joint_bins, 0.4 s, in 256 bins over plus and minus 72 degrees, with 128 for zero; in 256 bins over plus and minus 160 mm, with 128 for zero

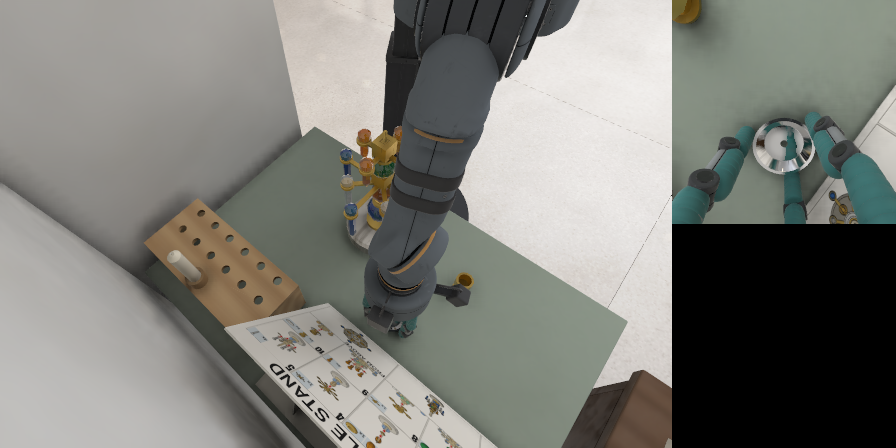R joints -27 41 74 86 -6 23 29, 585 -22 17, 0 0 -100, 74 68 0, 57. Torso joints 880. Base. Camera 792 -32 706, -48 -17 -86, -21 97 -7

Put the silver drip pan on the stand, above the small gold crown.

128 128 127 129 128 128 128 108 128 128 128 128
